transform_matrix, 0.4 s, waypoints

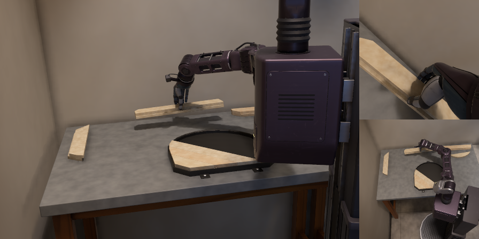R 440 -649 82, 5 3 -100, 44 -90 0, 43, tips 14 12 105, 17 68 106, 3 68 106, -10 68 102, -23 63 92. Base. Camera 104 821 527, 21 -92 -32, -98 -21 -5
matrix: 0.896 0.441 0.049 0.440 0.440 -0.897 0.029 -0.649 0.057 -0.005 -0.998 0.082; gripper: 0.043; thumb: 0.014 0.012 0.105; index: 0.017 0.068 0.106; middle: 0.003 0.068 0.106; ring: -0.010 0.068 0.102; little: -0.023 0.063 0.092
base: 0.000 0.000 0.000

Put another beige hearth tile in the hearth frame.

matrix: 0.750 0.660 0.047 0.417 0.658 -0.751 0.050 -0.615 0.068 -0.007 -0.998 0.087; gripper: 0.028; thumb: 0.015 0.048 0.092; index: 0.017 0.046 0.101; middle: 0.003 0.055 0.103; ring: -0.010 0.063 0.101
